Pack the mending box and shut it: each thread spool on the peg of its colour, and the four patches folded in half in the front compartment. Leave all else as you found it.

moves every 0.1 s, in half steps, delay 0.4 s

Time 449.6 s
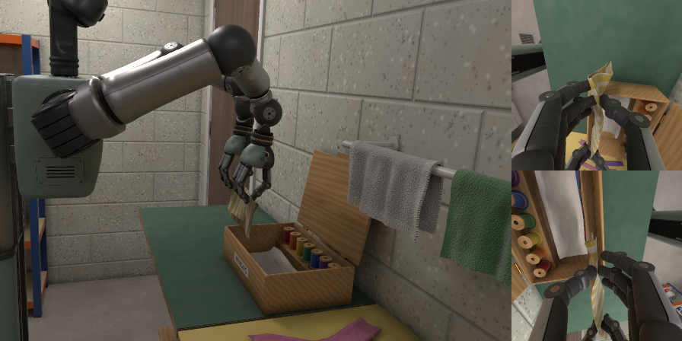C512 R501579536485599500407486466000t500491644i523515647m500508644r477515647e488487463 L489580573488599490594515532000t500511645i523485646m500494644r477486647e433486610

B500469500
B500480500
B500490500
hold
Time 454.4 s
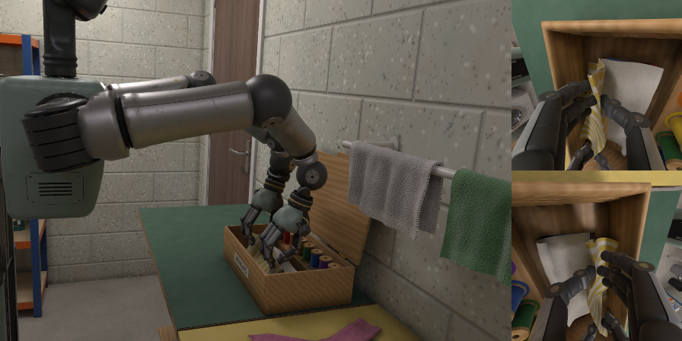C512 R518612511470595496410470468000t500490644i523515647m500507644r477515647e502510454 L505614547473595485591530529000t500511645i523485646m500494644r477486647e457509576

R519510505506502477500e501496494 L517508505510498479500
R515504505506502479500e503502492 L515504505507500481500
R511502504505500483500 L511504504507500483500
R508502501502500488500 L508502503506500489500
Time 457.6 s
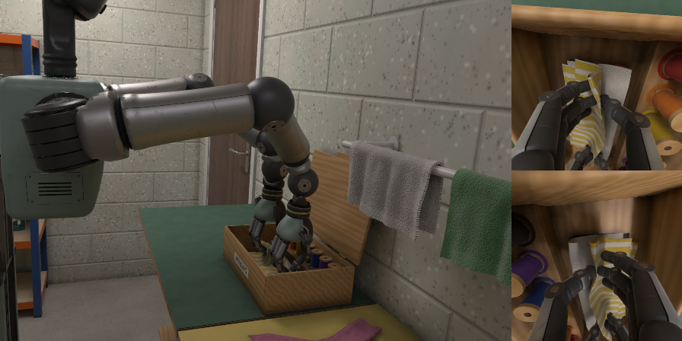C512 R526619514492600501405493468000t500490644i523515647m500507644r477515647e503511452 L512620550495600495595507532000t500512645i523485646m500494644r477486647e455510581

hold
hold
hold
hold
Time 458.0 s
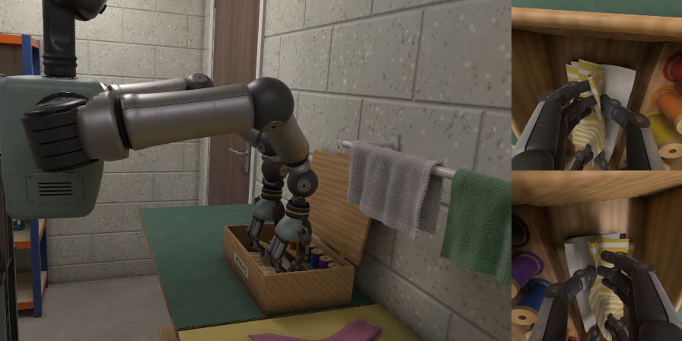C512 R525619513491600500406492468000t500490644i523515647m500507644r477515647e503511452 L511620550493600494594509532000t500512645i523485646m500494644r477486647e455510581

R498498500
hold
R498498500
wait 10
R498498500
hold
hold
hold
R500500500 L502500500
R504500501 L504500501
R506500499502500498500 L506500501
R506498499503500496500 L508500501500502498500
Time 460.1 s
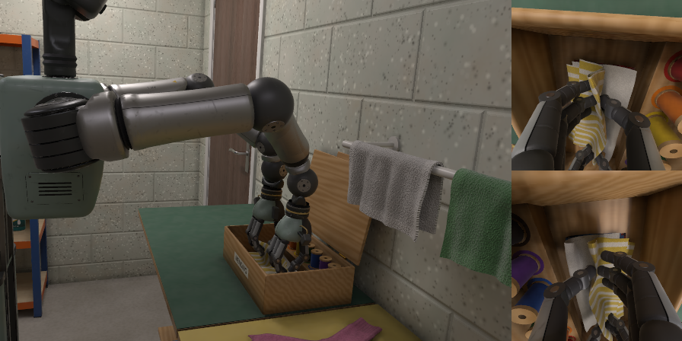C512 R526619514491600500406492468000t500490644i523515647m500507644r477515647e503511452 L511620550493600494594508532000t500512645i523485646m500494644r477486647e455510581

R506498501501500494500 L510500504
R506498501 L510498504
R506500501501500496500 L508498503
R504500501 L504500503
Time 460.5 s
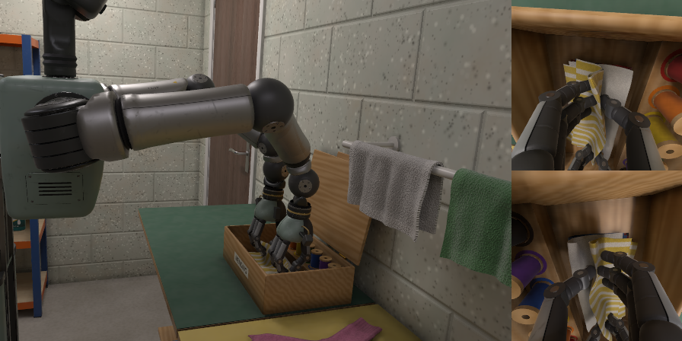C512 R527619514492600501405493468000t500490644i523515647m500507644r477515647e503511452 L513620551493600494595508531000t500512645i523485646m500494644r477486647e455510580

R502500498 L502500500502500498500
hold
hold
hold
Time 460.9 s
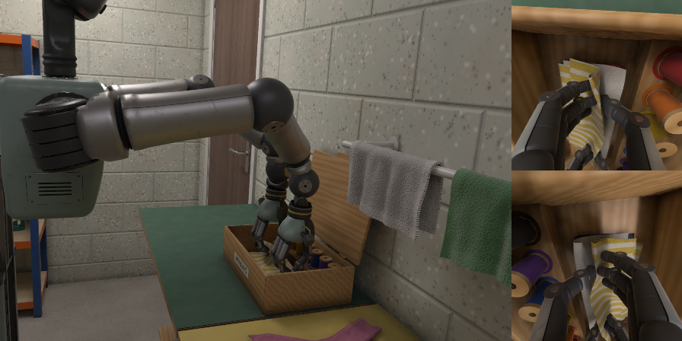C512 R529619514495600502405496468000t500490644i523515647m500507644r477515647e503511452 L515621551494600494595508531000t500512645i523485646m500494644r477486647e456511579

R498498500502500498500t500495501i500498500m500506503r500498500 L498498500500500498500t500503500i500502500m500493503r500502500
R498498500503500496500t500490501i500501500m500511503r500502500 L500496500501500496500t500507500i500499500m500488504r500498500
R500496500503500492500t500485500i500505500m500516503r500506500 L502496500501498492500t500510499i500496500m500484503r500496500
R500496500504500490500t500490500m500510501 L502496502504498489500t500507500m500491501
R500496500504500489500t500495500m500504500 L502496502505500485500m500497500
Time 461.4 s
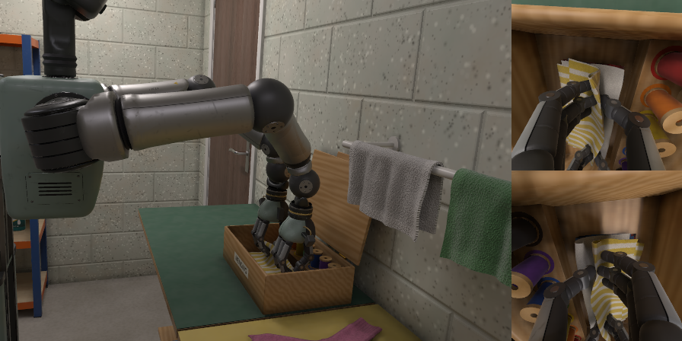C512 R529619514495600502405496468000t500490644i523515647m500508644r477514647e503511452 L515621551495600495595507531000t500512645i523485646m500494644r477486647e456511579

R502496500504502487500t500499500 L506496501505500483500t500501500m500501500
R502496500504502487500 L506496503505498483500
R502496500504500487500 L506494503505498483500
R502496500505500485500m500499500 L506492503505500483500
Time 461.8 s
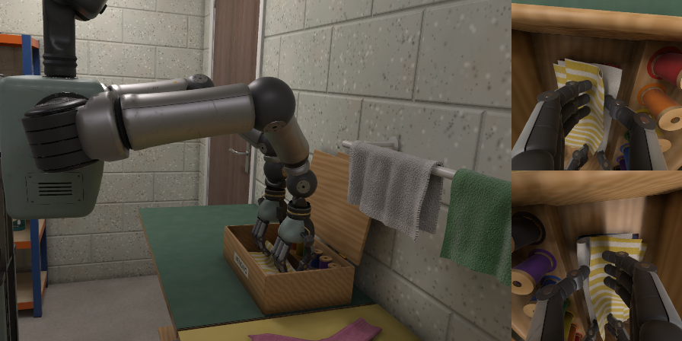C512 R529619515501600504405502468025t500478645i523519647m500521647r477519647e503510449 L516620552501600497595500532022t500520645i523483646m500481647r477483647e454510582

R502494500507500485500 L506492503505500483500
R502494500506500487500 L506492501507500483500
R502492500504502487500 L506492501507498483500
R502492500504502487500 L506490501505498483500
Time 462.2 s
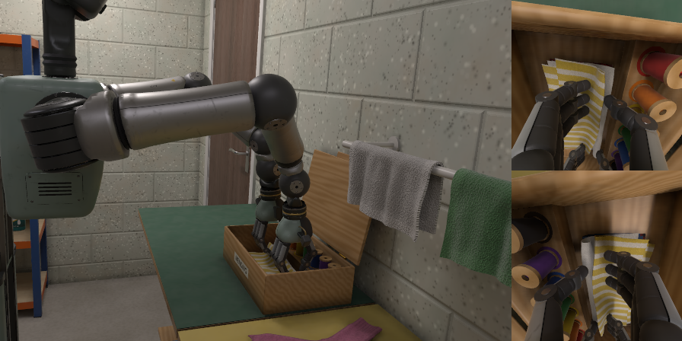C512 R531619515511599507406513469025t500478645i523520647m500521647r477520647e504509447 L518620553514599501594487532021t500520645i523482646m500482647r477482647e452508586

R502492500504500487500 L506488503505500483500
R502488500504500489500 L506486503505500485500e494508511
R502484498504500489500 L504482503504500487500e494508511
R500480498504500490500 L502478500504500489500e495500507
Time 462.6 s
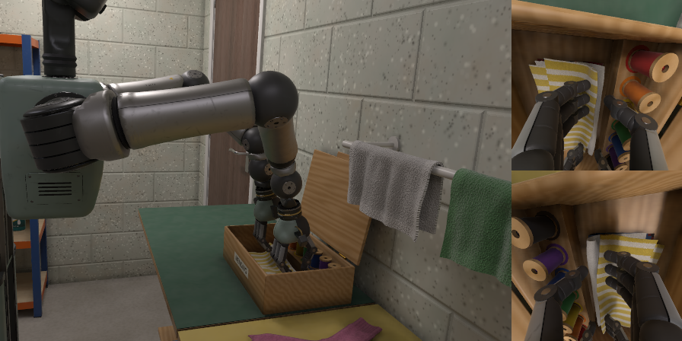C512 R532617515521597511407524470024t500478645i523520647m500520647r477520647e504508445 L520618553526596505591473532021t500520645i523482646m500482647r477482647e450507588

R498476500 L502474500503500492500e495494503
R496472499500500502500e495484503 L498474500500500500500
R494472497497500508500e495484503 L492474497497500508500
R492474497496500510500e495486503 L489476496496500513500
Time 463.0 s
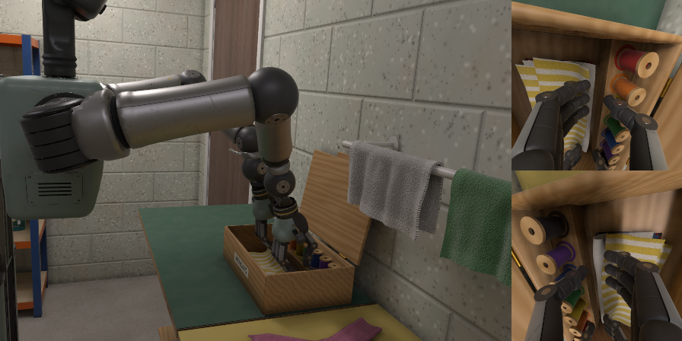C512 R533615516530594514410533471024t500478645i523520647m500520647r477520647e504506443 L522615554537593508587462531021t500520645i523482646m500482647r477482647e448507591

R489476496496500511500 L487478496495500515500
R489474496496500513500 L487476496495500515500
R487474496496500511500 L487474494495500515500
R485476493496498510500 L483478493496502513500
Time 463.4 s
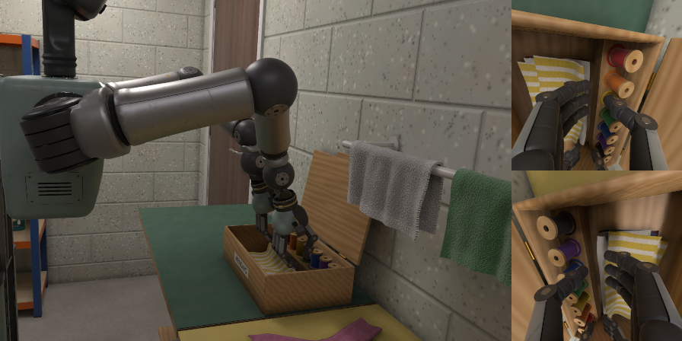C512 R532609515527595513409530471024t500478645i523520647m500520647r477520647e503502442 L521610554535593507588464531021t500520645i523482646m500482647r477482647e447504591

R483478493496498510500 L481480493496502511500
R483480493496500510500 L481480495496500511500
R483480493496500510500 L481480493496500511500
R485482493496500510500 L479482492496500511500
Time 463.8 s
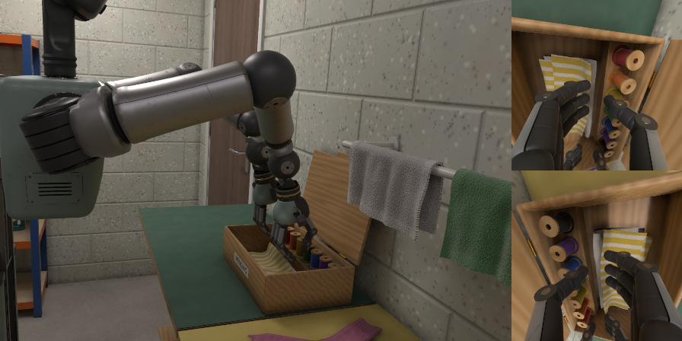C512 R530604515519598510407522470024t500478645i523520647m500520647r477520647e502499442 L518605553524597504591476532021t500520645i523482646m500482647r477482647e446501590

R485482495496500510500 L481482493496500511500
R485484495497500508500 L483482495496500510500
R487488496499500506500 L485486495499500508500
R489490496499500504500 L489490496499500506500
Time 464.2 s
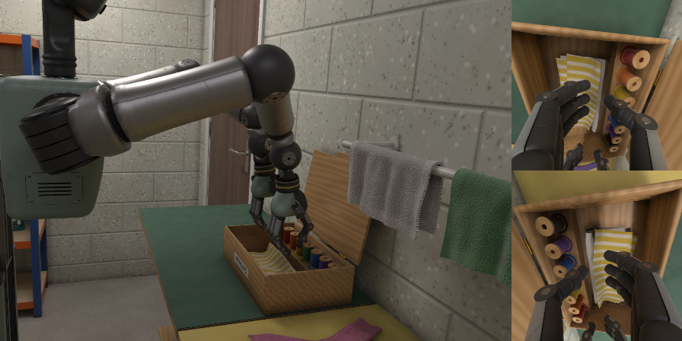C512 R526600513512599508406514469024t500478645i523520647m500520647r477520647e501497441 L514601551516599501593484532021t500520645i523482646m500482647r477482647e446499589

R492492497500500502500 L492492497499500504500
R496496497500500502500 L494496497
hold
hold
